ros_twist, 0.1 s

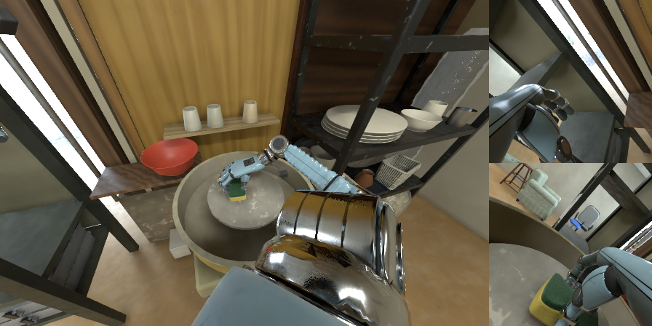R 307 -457 93, 6 0 -100, 80 60 5, 50, tips 16 51 128, 25 118 127, 6 117 127, -11 113 123, -28 115 106. L 600 -101 453, 0 0 -100, -100 0 0, 108, tips 16 -23 126, 25 -155 127, 6 -155 127, -11 -156 122, -28 -156 103. Camera 70 -77 579, 36 -70 -62, -89 -46 0

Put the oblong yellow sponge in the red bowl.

right_twist: {linear: {x: 0.015, y: 0.001, z: 0.000}, angular: {x: 0.00, y: 0.00, z: 0.00}}
right_gripper: {position: 0.047}
right_thumb: {thumb_x: 0.000, thumb_y: 0.000, thumb_z: 0.000}
right_index: {index_x: 0.000, index_y: 0.000, index_z: 0.000}
right_middle: {middle_x: 0.000, middle_y: 0.000, middle_z: 0.000}
right_ring: {ring_x: 0.000, ring_y: 0.000, ring_z: 0.000}
right_little: {little_x: 0.000, little_y: 0.000, little_z: 0.000}
left_twist: {linear: {x: 0.000, y: 0.000, z: 0.000}, angular: {x: 0.00, y: 0.00, z: 0.00}}
left_gripper: {position: 0.108}
left_thumb: {thumb_x: 0.000, thumb_y: 0.000, thumb_z: 0.000}
left_index: {index_x: 0.000, index_y: 0.000, index_z: 0.000}
left_middle: {middle_x: 0.000, middle_y: 0.000, middle_z: 0.000}
left_ring: {ring_x: 0.000, ring_y: 0.000, ring_z: 0.000}
left_little: {little_x: 0.000, little_y: 0.000, little_z: 0.000}
